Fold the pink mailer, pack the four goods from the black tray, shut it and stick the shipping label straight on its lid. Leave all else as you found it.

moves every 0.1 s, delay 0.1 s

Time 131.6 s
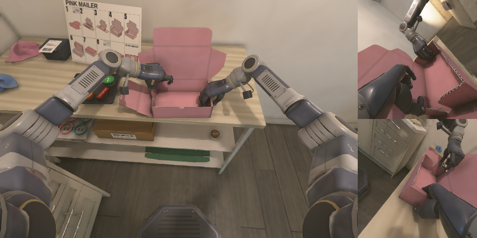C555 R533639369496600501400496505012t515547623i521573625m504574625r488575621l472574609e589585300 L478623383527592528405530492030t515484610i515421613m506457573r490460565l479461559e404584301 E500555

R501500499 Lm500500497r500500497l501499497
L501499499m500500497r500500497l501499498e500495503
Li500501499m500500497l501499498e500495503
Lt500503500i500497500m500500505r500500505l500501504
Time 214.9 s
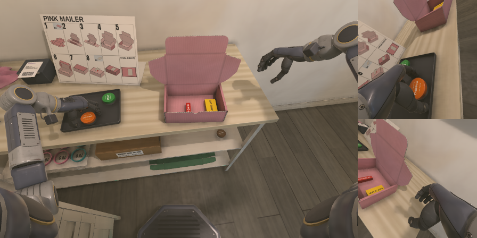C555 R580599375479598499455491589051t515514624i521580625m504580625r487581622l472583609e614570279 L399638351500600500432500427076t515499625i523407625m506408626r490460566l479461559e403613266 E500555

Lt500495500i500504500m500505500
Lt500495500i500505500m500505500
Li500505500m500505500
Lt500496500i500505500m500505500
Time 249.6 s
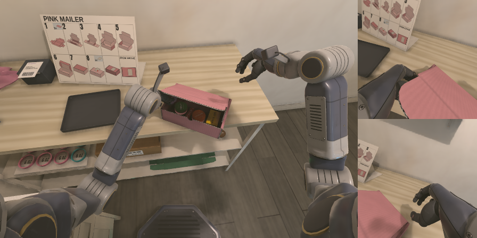C555 R548588361465591521499477597023t514528624i524566626m506566625r490540566l479539560e591605278 L487619357559576527564476427000t527457622i524442626m506453620r490457556l478458551e436622274 E500555

R466493502506485493500 Lt494479490i497514495
R462494501506485493500
R461494501506484493500
R461495501506484493500 Lt495478489
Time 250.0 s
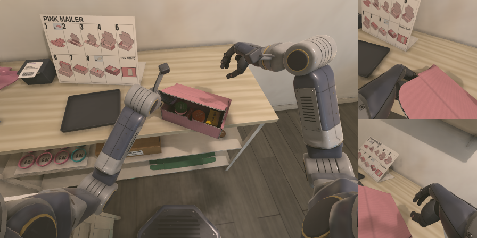C555 R535585363470593523473469591023t514528624i524566626m506566625r490540566l479539560e591601285 L487619357559576527564476426000t527457622i524442626m506453620r490457556l478458551e436622274 E500555

R462495502506485494500e494488518
R462495502506485494500
R463496502506484493500
R464496502505484493500
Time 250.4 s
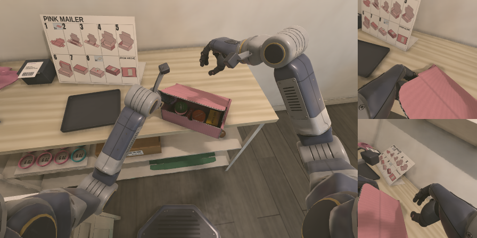C555 R518583364474594524449466579023t515528624i524566626m506566625r490540566l479539560e588596293 L487619357560576527563476426000t527457622i524442626m506453620r490457556l478458551e436622274 E500555

R475497501504490496500
hold
R499499499
hold
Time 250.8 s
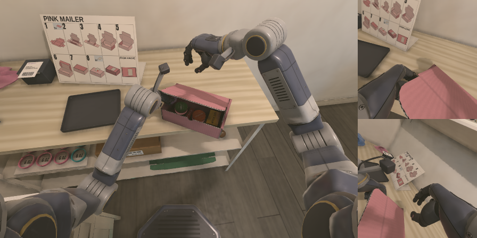C555 R508582365477594525436466568023t515528624i524566626m506566625r490540566l479539560e585592298 L487619357560576527563476426000t527457622i524442626m506453620r490457556l478458551e437622274 E500555

R500499499500500500500
Lt496477488m499504498
Rt500499500i500501500
Rt500493502i500509502m500505501r500499503
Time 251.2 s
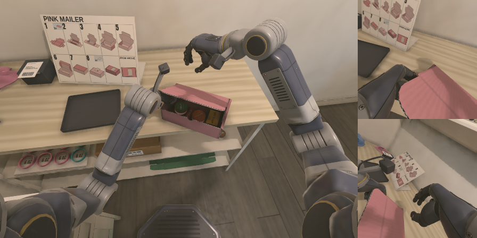C555 R508582365477594525436466568023t515528624i524566626m506566625r490540566l479539560e584592298 L487619357560576527563476426000t527457622i524442626m506453620r490457556l478458551e436622274 E500555

Rt500479503i499520502m500517503r500497518l501497509
Rt501471501i498532500m499530502r497518546l499505533 Lm501505497
Rt501469497i497530496m498533499r494553553l496535548
Rt501478496m498523498r496566536l490562535
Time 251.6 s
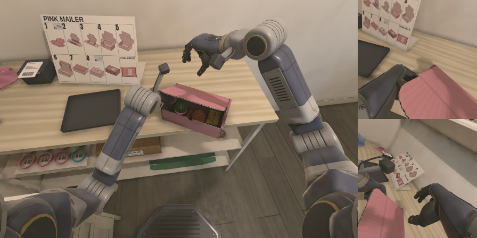C555 R508582365477594525436466568059t514510627i524586628m506581628r490538586l481536571e584592298 L487619357560576527564476427000t527457622i524442627m505453620r490457556l478458551e437622274 E500555

Rt500487497m499513497r500551511l492556512 Lt495478489m499504497
Rm499505499r502522499l496535494 Lm498503498
Rr502508499l501511495
Rl501507496
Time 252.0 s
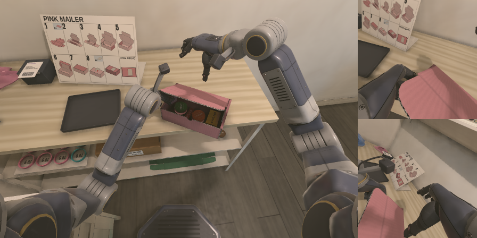C555 R508582365477594525436466568096t515488623i521601626m504605625r487604622l471597606e584592298 L487619357560576527563477426000t528457622i524442626m506453620r490457556l478458551e436622274 E500555

Rl501505497 Lt495477488m500505497
hold
R499500499500501500500 L499500500500499499500
R497501501500504500500 L496500504500494499500t495478489m499504497
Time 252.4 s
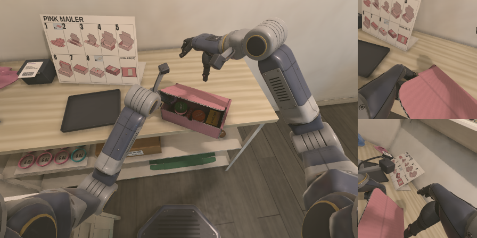C555 R508582365477594525436466568096t515488623i521601626m504606625r488607622l472602603e584592298 L487619357560576527564477426000t528457622i524443626m507453620r490457556l478458551e437622274 E500555

R495501504500508500500 L493500508500490499500
R494502505500510500500 L492500511500491500500e498496509
R494502505500510500500 L492500513500493500500t495477488i497512496
R494503504500510500500 L492500513500495499500
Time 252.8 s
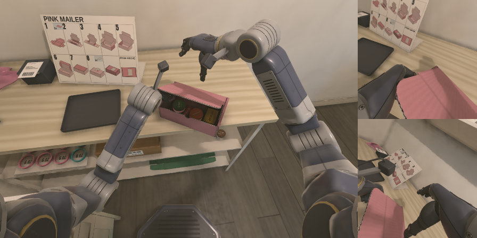C555 R507582367479594527443466575096t515488623i521601626m504606625r488607622l472603603e583592300 L485619361556575534571477434000t528457622i524443626m506452619r490457556l478458551e437621276 E500555

R495503504500510500500 L492500512500495499500
R495502504500510500500 L492501512500495500500
R495501504501509500500 L494501512500496500500t496477488i499510496
L496500507500497499500
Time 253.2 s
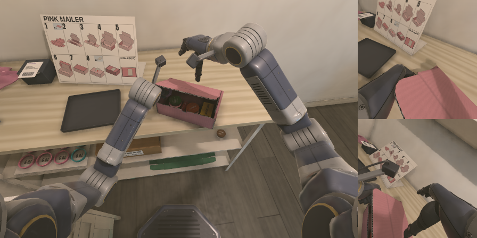C555 R505584369483594530455466583096t515488623i521601626m504606625r488607622l472603603e579592302 L481619367554575538576477439000t528457621i522444626m506452620r490457556l478458551e437620280 E500555

R499500500
hold
L500500499
R499501498500501499500
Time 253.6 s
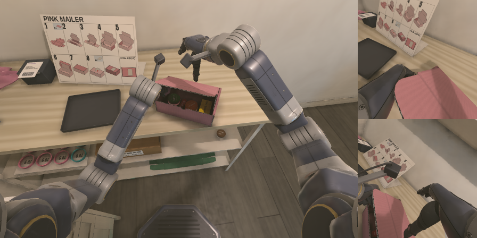C555 R504584370484594531459465584096t515488623i521601626m504606625r488607622l472603603e578592302 L481619369553575539577476441000t528456621i523443626m506452620r490457556l478458551e437619281 E500555

R497504495498502499500
R495507491497503499500e499499501
R495509490498503499500 Lt496477488m499506497
R496509490498503499500
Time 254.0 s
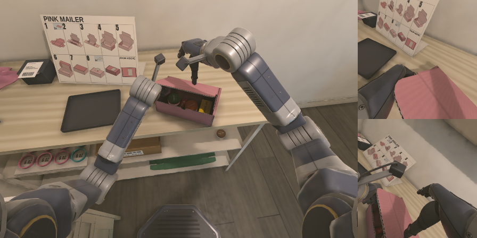C555 R503587368487595529461468586096t515488623i521601626m504606625r488607622l472603603e577592303 L481619369553575539577476441000t528456621i523443626m506452620r490457556l478458551e437619280 E500555

R496509490497503499500
R496508491497504498500
R497505494
hold
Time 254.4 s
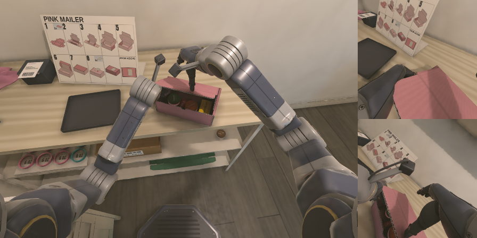C555 R502590364490596526465472589096t513489623i521601626m504606625r488607622l472603603e576593303 L481620369553575539577476441000t528456621i523443626m506452620r490457556l478458551e437619280 E500555

hold
Rt503498500 L496497501500505500500t497480490
L493496502500511500500t498490496i499504499m499503499
Rt503497499 L492495502499513500500t500501500i500499500m500499500
